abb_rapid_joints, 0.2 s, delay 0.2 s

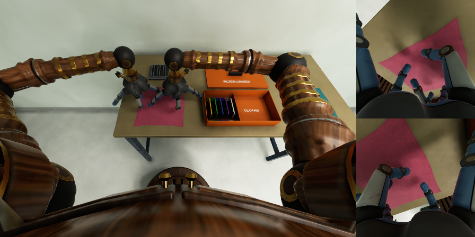R joints 26 79 -95 113 78 -90 -106, 558 14 899, 0 0 -100, -97 -23 0, 47, tips 0 -33 179, 145 0 158, 0 34 179, -146 0 157. L joints 54 83 -99 122 80 -86 -99, 566 212 901, 0 0 -100, 97 22 0, 48, tips 0 34 179, 146 0 157, 0 -34 179, -146 0 157. Torso joints 304. Base. Head 0 61. Camera 103 1 1530, 48 0 -88, 0 -100 0
T_ROB_R: MoveAbsJ [26.1,78.8,-94.6,112.8,77.7,-90.3,-105.9], vmax, fine, tool0;
T_ROB_R: g_MoveTo 47.4;
T_ROB_R: Set_thumb [0.0,-33.4,178.7];
T_ROB_R: Set_index [145.4,0.0,158.2];
T_ROB_R: Set_middle [0.0,33.6,178.7];
T_ROB_R: Set_ring [-146.4,0.0,157.1];
T_ROB_L: MoveAbsJ [54.4,83.5,-99.2,121.9,79.5,-85.6,-98.8], vmax, fine, tool0;
T_ROB_L: g_MoveTo 47.9;
T_ROB_L: Set_thumb [0.0,33.9,178.6];
T_ROB_L: Set_index [146.2,-0.2,157.4];
T_ROB_L: Set_middle [0.1,-33.6,178.7];
T_ROB_L: Set_ring [-146.3,0.2,157.2];
Set_torso [304.1];
Set_base [0.0,0.0,0.0];
Set_head [-0.1,61.0];

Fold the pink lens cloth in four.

T_ROB_R: MoveAbsJ [26.3,76.5,-97.2,111.8,74.4,-88.5,-106.5], vmax, fine, tool0;
T_ROB_R: g_MoveTo 47.8;
T_ROB_R: Set_index [146.0,0.0,157.8];
T_ROB_R: Set_middle [0.0,34.0,178.8];
T_ROB_R: Set_ring [-145.7,0.0,157.5];
T_ROB_L: MoveAbsJ [54.5,81.2,-102.3,120.8,75.9,-84.0,-99.0], vmax, fine, tool0;
T_ROB_L: g_MoveTo 48.0;
T_ROB_L: Set_index [146.5,-0.3,157.5];
T_ROB_L: Set_middle [0.1,-33.4,178.5];
T_ROB_L: Set_ring [-146.1,0.2,157.5];
Set_base [0.0,-0.1,0.0];
